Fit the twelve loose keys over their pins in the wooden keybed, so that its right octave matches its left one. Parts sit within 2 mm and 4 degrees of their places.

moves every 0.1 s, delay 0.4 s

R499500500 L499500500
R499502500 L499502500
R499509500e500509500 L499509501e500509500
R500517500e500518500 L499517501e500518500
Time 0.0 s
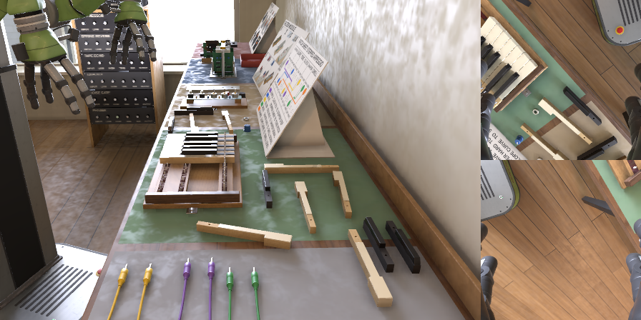C525 R405566467515599502581489442126t518426647i518574647m482574647r482426647e331536492 L423558552500596472428520566126t518574647i518426647m482426647r482574647e355531587

R499523501e500523500 L500523500e500523500
R499522501e500522500 L500522500e500522500
R499517500e500519500 L499517500e500518500
R499509500 L499508500e500512500
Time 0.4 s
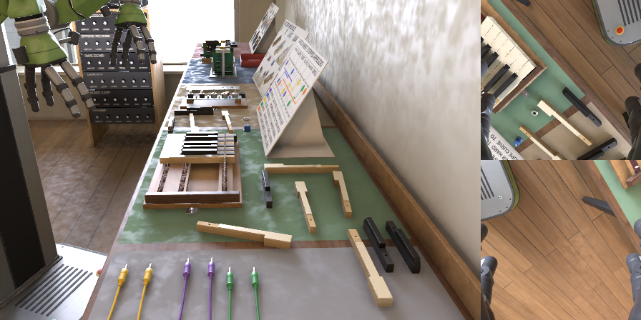C525 R405570467515599502581489442126t518426647i518574647m482574647r482426647e331540492 L423562552500596472428520566126t518574647i518426647m482426647r482574647e355534587

Le500504500
hold
hold
hold
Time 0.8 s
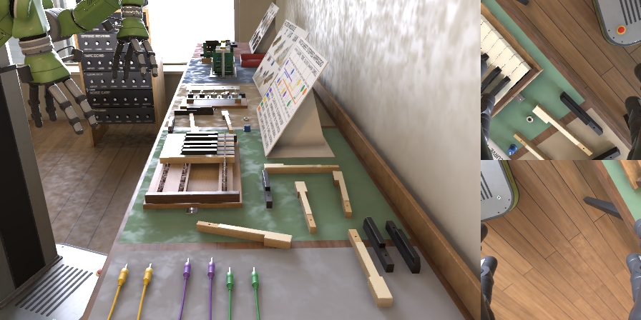C525 R405577467515599502581489442126t518426647i518574647m482574647r482426647e331548492 L423569552500596472428520566126t518574647i518426647m482426647r482574647e355542587

hold
B503499503
B510495509
B520491516
R502501498 L502501498 B529488523
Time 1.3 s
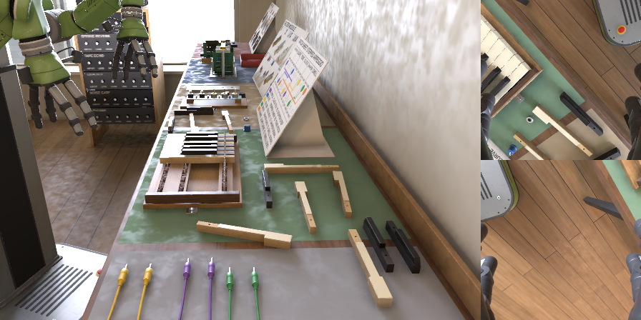C525 R405577467515599502581489442126t518426647i518574647m482574647r482426647e331547492 L423569552500596472428520566126t518574647i518426647m482426647r482574647e355542587

B538485530
B545482536
B552479541
B556478545
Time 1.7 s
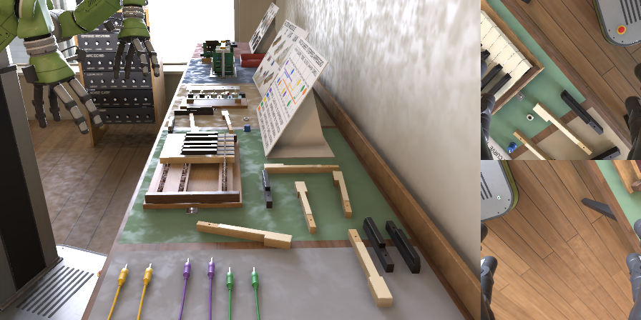C525 R411576467515599502583489445126t518426647i518574647m482574647r482426647e339548487 L426569552502596471426520564126t518574647i518426647m482426647r482574647e359542583

B560477548
B562476550
B564476551
B562476551
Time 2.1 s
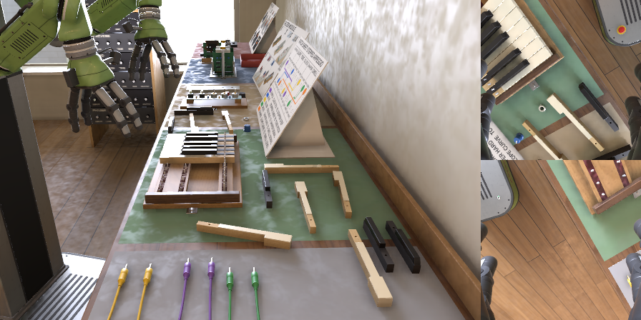C525 R436577462514599504588489454126t518426647i518574647m482574647r482426647e362547474 L442569548504596472419520556126t518574647i518426647m482426647r482574647e371542572

B561477549
B557478546
B552480542
B546481537
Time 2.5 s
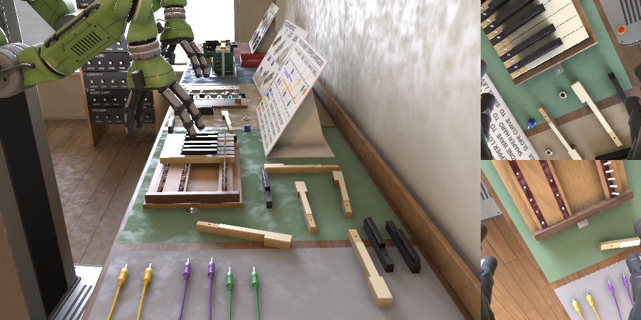C525 R468577461513599507594489468126t518426647i518574647m482574647r482426647e394547462 L462569547508596473412520543126t518574647i518426647m482426647r482574647e389542561

B539484531
B531487525
B522491518
B513494511
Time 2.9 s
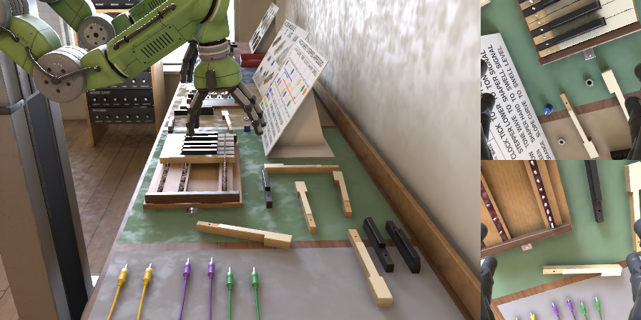C525 R498577464512599508597490480126t518426647i518574647m482574647r482426647e422547456 L480569549511596475407519532126t518574647i518426647m482426647r482574647e404542554

hold
hold
hold
hold
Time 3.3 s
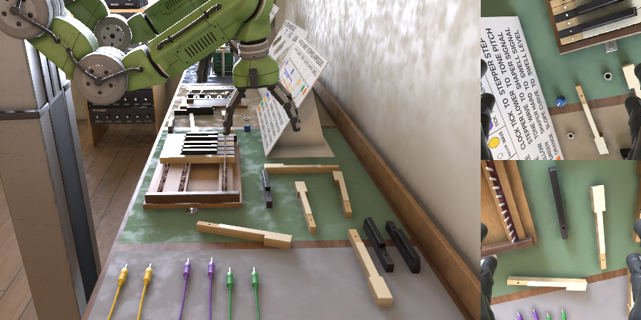C525 R513577468511599509599490487126t518426647i518574647m482574647r482426647e435547455 L489569551513596475405519525126t518574647i518426647m482426647r482574647e412542551

hold
hold
hold
hold
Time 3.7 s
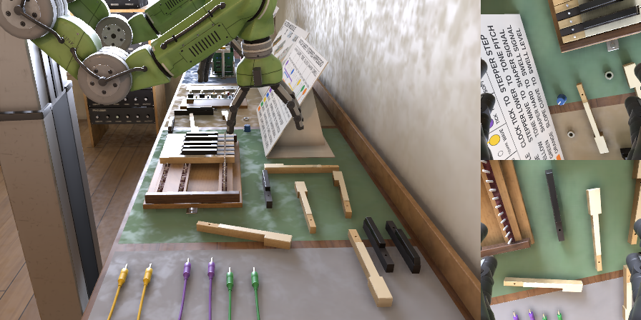C525 R512577468512599509599489487126t518426647i518574647m482574647r482426647e435547455 L488569551514596475405520525126t518574647i518426647m482426647r482574647e412542551

hold
R513499505500500494500t500502500i500499500m500499500r500501500 L511499503
R529500511500500488500t500507500i500493500m500493500r500507500e511513502 L526499505
R543500515500500487500t500512500i500488500m500488500r500512500 L541500508e538494508
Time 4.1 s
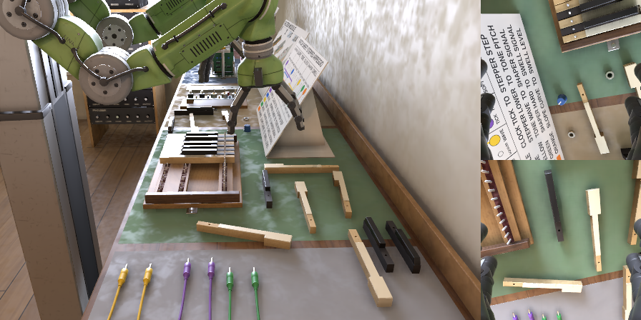C525 R513577468512599509599490487126t518426647i518574647m482574647r482426647e436547455 L489569551513596475405520525126t518574647i518426647m482426647r482574647e412542551

R550501517500500490500t500511500i500489500m500489500r500511500 L547500510500501499500
R554500519499500496500t500508499i500490499m500490499r500510499 L540498517503507496500
R553503519497500503500t500506500i500489500m500489500r500511500 L528496524506513493500
R550511518496500510500t500505500i500489500m500489500r500511500 L522495532509519491500
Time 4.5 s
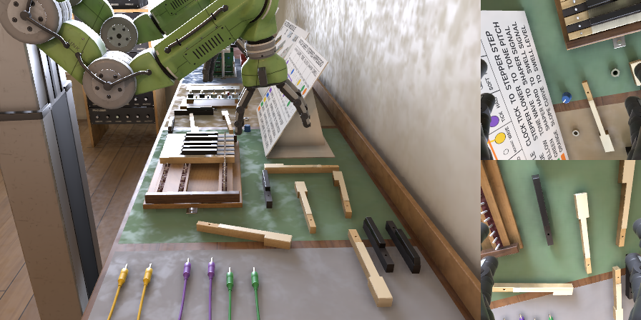C525 R521577471522597509597480487121t518431647i518569647m482569647r482431647e440551456 L496569553513596475405519525126t518574647i518426647m482426647r482574647e422541553

R544522517495500515500t500506500i500488500m500488500r500512500 L522494538511523490500
R536534514496500515500t500507500i500489500m500489500r500511500 L522494543512524490500
R528541510496500513500t500508500i500489500m500489500r500512500 L520495545512525491500
R516540505498500508500t500508500i500488500m500488500r500512500 L516496547513525493500
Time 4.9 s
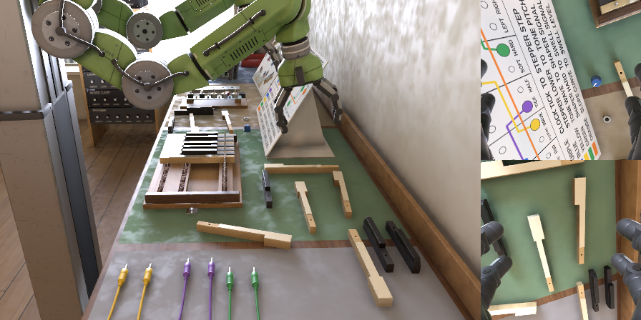C525 R543579478522597506597479488096t518443647i518554647m482554647r482446647e463548461 L512569561515596478410523538126t518574647i518426647m482426647r482574647e434538556

R505531502t500509500i500488500m500488500r500512500 L513495549514524494500
R499518500t500509500i500488500m500488500r500511500 L508494550515524495500
R497506499500499499500t500509500i500495500m500495500r500505500 L504494550515525495500
Rt500512500i500495500m500495500r500505500 L500495551516525497500
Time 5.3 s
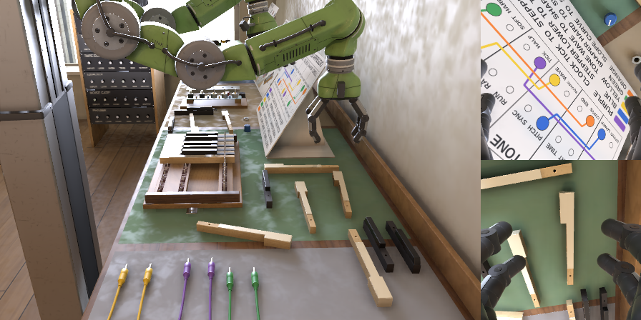C525 R557594484500600499599500488073t518452647i518541647m482541647r482460647e482542466 L521567579521597487433524570126t518574647i518426647m482426647r482574647e441535561

Rt500505500i500498500m500498500r500502500 L497495551516524499500
Rt500508498i500485496m500485496r500515496 L494495550516524500500
Rt500502500i500499500m500499500r500501500 L490495550516525501500
Rt500504499i500496499m500496499r500504499 L485495549516524502500
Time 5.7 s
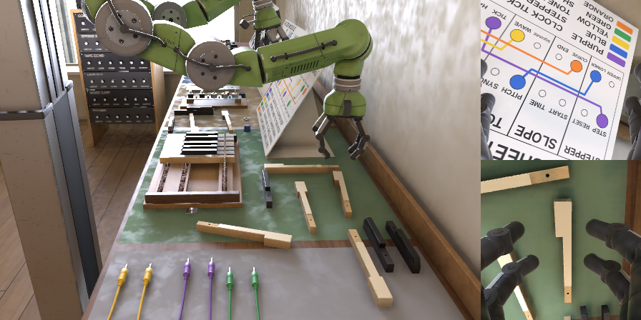C525 R557600484500600499599500489051t518463647i518530647m482530647r482470647e482544466 L525565600525597498464511593126t518574647i518426647m482426647r482574647e446532567

Rt500502501i500506502m500506502r500494502 L481494548516524504500
Ri500504501m500504501r500496501 L476494546515524505500
L472494544515524506500
L469494541515523507500
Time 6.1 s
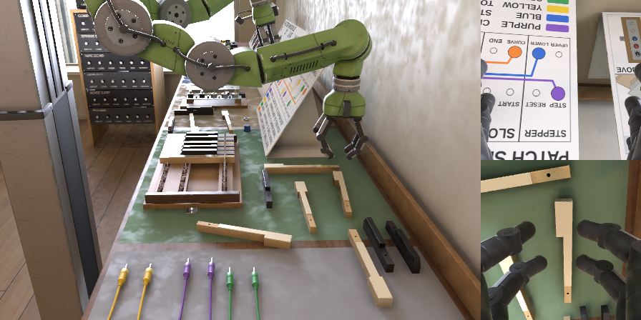C525 R558600484500600499599500489036t518471646i518523646m482523646r482478646e482544466 L523563621526596510499490599126t518574647i518426647m482426647r482574647e446530573

L467494538515523509500
L464494535515523510500
L462495533514523511500
L459496530513522512500
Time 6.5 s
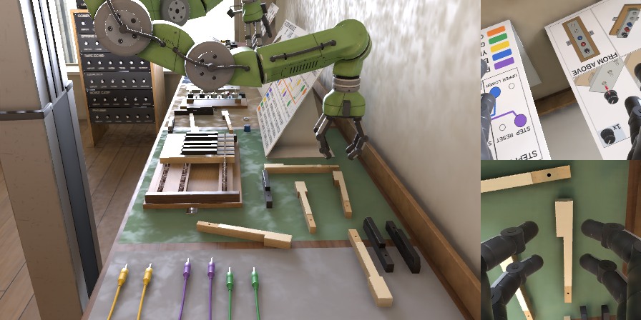C525 R557600484500600499599500489038t518473647i518527647m482527647r482473647e482544466 L513561640525595521534471589126t518574647i518426647m482426647r482574647e443528577

L458495527513522513500
L456495523512522514500
L454494521512521515500
L452495518511521517500
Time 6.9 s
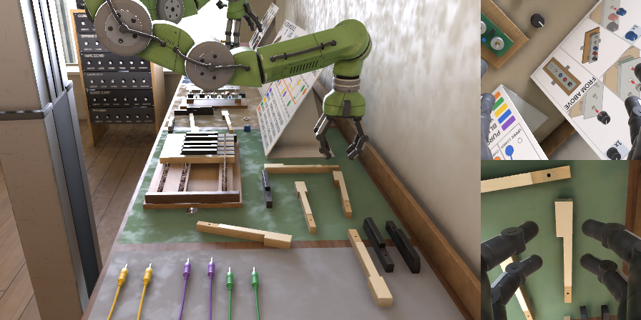C525 R557600484500600499599500489038t518473647i518527647m482527647r482473647e482544466 L498559655520592532565463566126t518574647i518426647m482426647r482574647e438528578

L451495515510521518500
L451495513509520518500
L453495510508519518500
L461496507506516516500
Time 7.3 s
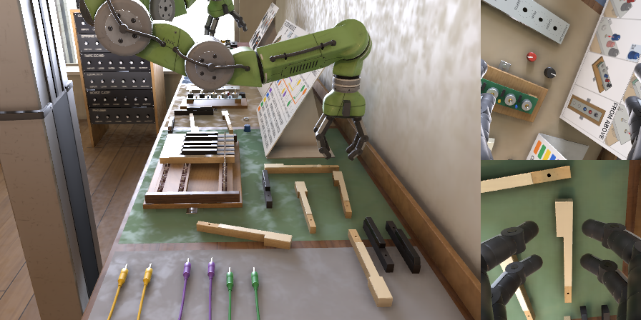C525 R557600484500600499599500489038t518473647i518527647m482527647r482473647e482544466 L479558665514589543589470535126t518574647i518426647m482426647r482574647e432528576

L470497504504512513500
L483498502502507507500
hold
hold
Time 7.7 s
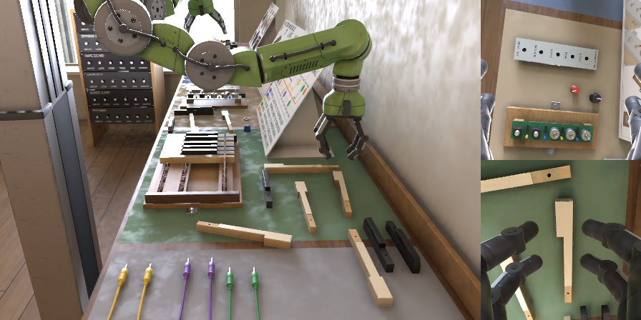C525 R557600484500600499599500489038t518473647i518527647m482527647r482473647e482544466 L459556670505586551600491505126t518574647i518426647m482426647r482574647e427529573

hold
hold
L499498498
R498499499
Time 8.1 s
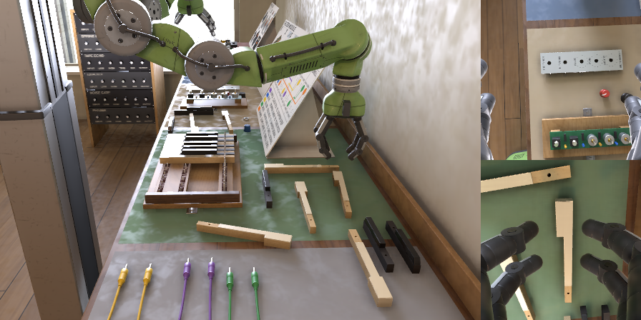C525 R557600484500600499599500489038t518473647i518527647m482527647r482473647e482544466 L453556672502585552600500496126t518574647i518426647m482426647r482574647e426529572

L498498498
hold
hold
hold
